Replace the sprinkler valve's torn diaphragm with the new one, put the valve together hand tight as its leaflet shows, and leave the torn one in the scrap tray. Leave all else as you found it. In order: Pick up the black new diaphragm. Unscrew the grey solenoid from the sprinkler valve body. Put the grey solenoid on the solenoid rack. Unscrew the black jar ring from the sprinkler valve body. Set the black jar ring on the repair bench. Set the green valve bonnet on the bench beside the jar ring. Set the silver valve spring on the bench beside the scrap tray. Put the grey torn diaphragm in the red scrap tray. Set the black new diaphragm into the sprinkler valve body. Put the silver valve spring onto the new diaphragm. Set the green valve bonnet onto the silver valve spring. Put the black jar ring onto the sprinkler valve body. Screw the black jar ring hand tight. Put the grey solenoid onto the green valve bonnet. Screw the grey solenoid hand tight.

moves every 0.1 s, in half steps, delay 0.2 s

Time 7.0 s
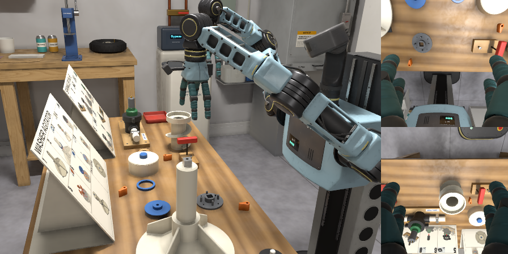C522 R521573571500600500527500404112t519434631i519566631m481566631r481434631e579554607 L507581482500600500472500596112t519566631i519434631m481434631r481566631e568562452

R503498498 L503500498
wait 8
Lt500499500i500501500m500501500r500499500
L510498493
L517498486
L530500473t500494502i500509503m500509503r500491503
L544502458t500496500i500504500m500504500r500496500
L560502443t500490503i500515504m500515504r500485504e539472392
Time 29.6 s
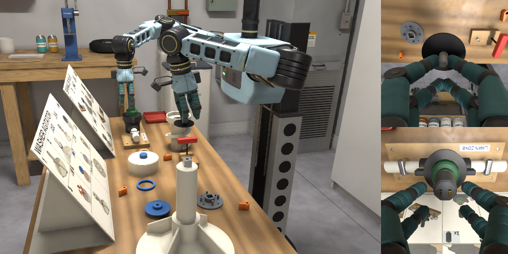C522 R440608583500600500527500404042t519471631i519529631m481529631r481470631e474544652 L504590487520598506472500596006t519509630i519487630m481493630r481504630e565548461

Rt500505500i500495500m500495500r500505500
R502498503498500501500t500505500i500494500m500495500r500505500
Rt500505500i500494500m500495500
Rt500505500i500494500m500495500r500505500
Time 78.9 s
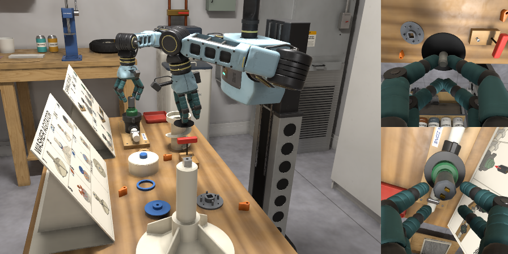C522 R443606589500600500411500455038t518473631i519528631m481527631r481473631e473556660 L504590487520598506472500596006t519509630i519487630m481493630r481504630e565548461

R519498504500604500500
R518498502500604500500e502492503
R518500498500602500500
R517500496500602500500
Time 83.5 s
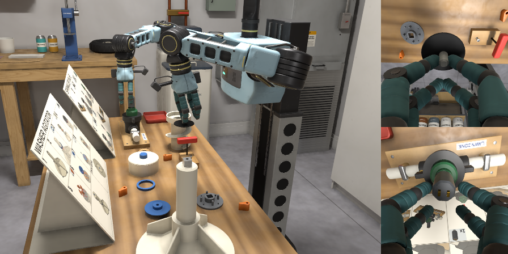C522 R440607584500600500515500401030t519478631i519524631m481523631r481478631e473549654 L504590487520598506472500596007t519510631i519487630m481493630r481504630e565548461

Rt500499500i500496500m500496500r500505500
Rt500499500i500496500m500496500r500505500
Ri500501500m500496500r500505500
Ri500501500m500496500r500505500
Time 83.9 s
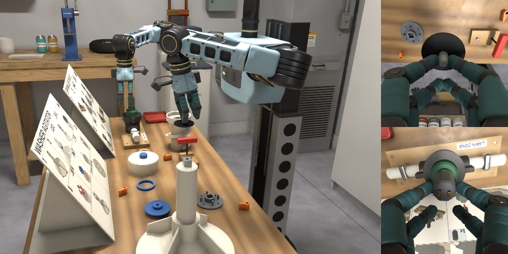C522 R440607584500600500515500401026t519478631i519521631m481518631r481483631e473549654 L504590487520598506472500596007t519510631i519487631m481493630r481504630e565548461

Rm500496500r500505500
Rm500496500r500505500
Rm500496500r500505500
Rm500496500r500505500
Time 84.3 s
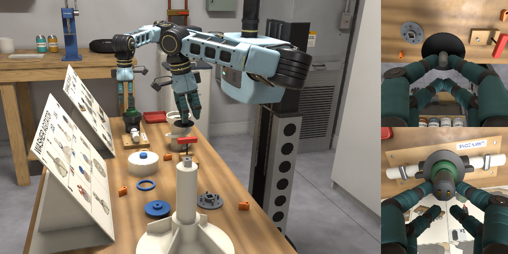C522 R440607584500600500515500401027t519478631i519522631m481514631r481489631e473549654 L504590487520598506472500596007t519510631i519487631m481493630r481504630e565548461

Rm500496500r500505500
Rm500496500r500504500
Rt500507498i500490498m500492497r500509496
Rt500518493i500475490m500478488r500522486
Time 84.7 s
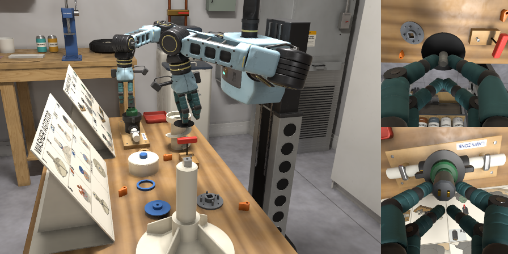C522 R440607584500600500515500401027t519478631i519522631m481509631r481494631e473549654 L504590487520598506472500596007t519510631i519487631m481493630r481504630e565548461

Rt500526488i500463480m500467477r500533475
Rt500526487i500462477m500466475r500534473
R503498501500492500500
R503498498500476500500
R504496495500464500500
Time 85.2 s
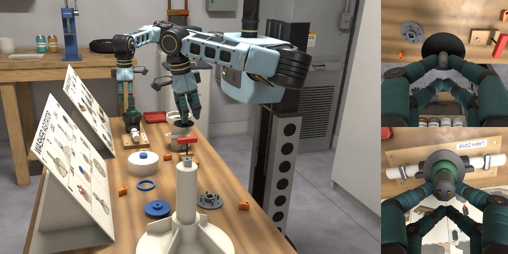C522 R440607584500600500516500401021t519481630i519518631m481507630r481497630e473549654 L504590487520598506472500596007t519510631i519487631m481493630r481504630e565548461

R506496494500456500500
R506496494500454500500
R506496494500454500500
R507498496500454500500
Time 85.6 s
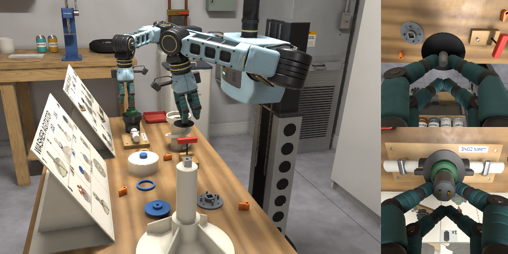C522 R441607583500600500535500406021t519481630i519518631m481507630r481497630e473550653 L504590487520598506472500596007t519510631i519487631m481493630r481504630e565548461

R507498496500454500500
R508498497500452500500
R508496497500454500500
R509496496500454500500
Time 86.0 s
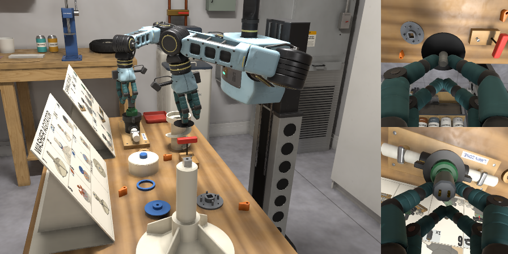C522 R441607582500600499557500417021t519482630i519518631m481507630r481497630e472550652 L504590487520598506472500596007t519510631i519487631m481493630r481504630e565548461

R508496497500454500500
R508496497500454500500
R509496499500454500500
R509496499500454500500
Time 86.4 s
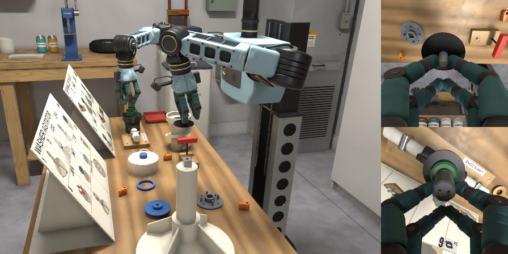C522 R442607581500600499579499439021t519482630i519518631m481507630r481497630e472551652 L504590487520598506472500596007t519510631i519487631m481493630r481504630e565548461

R509496499500454500500
R510496501500454500500
R510496501499454503500
R510496501499454503500
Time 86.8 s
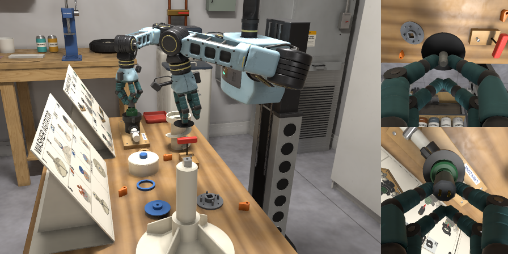C522 R444607580501600499593499462021t519482630i519518631m481507630r481497630e472551652 L504590487520598506472500596007t519510631i519487631m481493630r481504630e565548461

R510494501500454500500
R510496501500454500500
R511496502500454500500
R511496502500454500500
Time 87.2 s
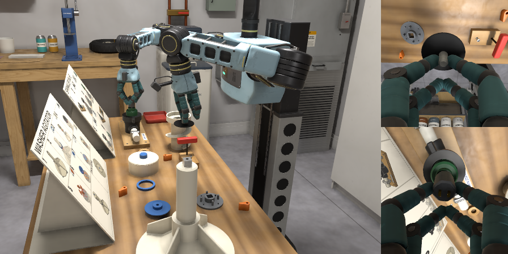C522 R445607580500600499599500485021t519482630i519518631m481507630r481497630e472552652 L504590487520598506472500596007t519510631i519487631m481493630r481504630e565548461

R511494502500454500500
R511494502501452502500
R509494503501452502500
R509494503501454502500e503494501
